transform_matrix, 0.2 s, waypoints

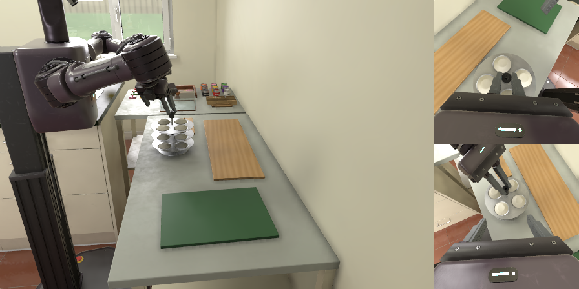R 369 26 1104, 29 49 -82, 87 -50 0, 90. L 429 131 1035, 22 -61 -77, -94 -34 0, 20. Base. Camera 237 -1154 1474, 27 87 -42, 96 -29 1
right matrix: 0.409 0.867 0.285 0.369 0.712 -0.499 0.494 0.026 0.570 0.001 -0.822 1.104; gripper: 0.090
left matrix: 0.257 -0.942 0.216 0.429 -0.721 -0.336 -0.606 0.131 0.643 0.000 -0.766 1.035; gripper: 0.020
base: 0.000 0.000 0.000

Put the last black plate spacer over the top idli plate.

right matrix: 0.409 0.868 0.283 0.369 0.715 -0.497 0.491 0.026 0.567 0.002 -0.824 1.103
left matrix: 0.262 -0.940 0.217 0.429 -0.718 -0.340 -0.607 0.131 0.644 0.003 -0.765 1.002; gripper: 0.011
base: 0.000 0.000 -0.001
